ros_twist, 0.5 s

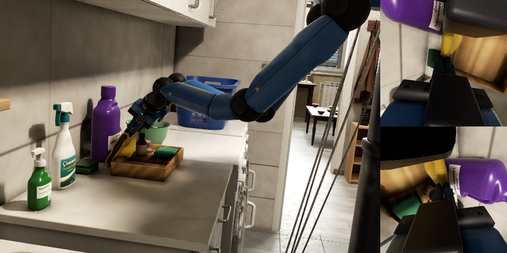R 702 -218 161, 61 0 -80, 80 -1 61, 8. L 704 -118 161, 58 -30 -76, -80 1 -60, 8. Base. Camera 252 1357 479, 16 -97 -18, -98 -17 7

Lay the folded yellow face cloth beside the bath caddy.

right_twist: {linear: {x: -0.045, y: 0.000, z: -0.009}, angular: {x: 0.00, y: 0.00, z: 0.00}}
right_gripper: {position: 0.005}
left_twist: {linear: {x: -0.043, y: 0.006, z: -0.011}, angular: {x: -0.02, y: 0.00, z: 0.02}}
left_gripper: {position: 0.006}
cmd_vel: {linear: {x: 0.000, y: 0.000}, angular: {z: 0.000}}
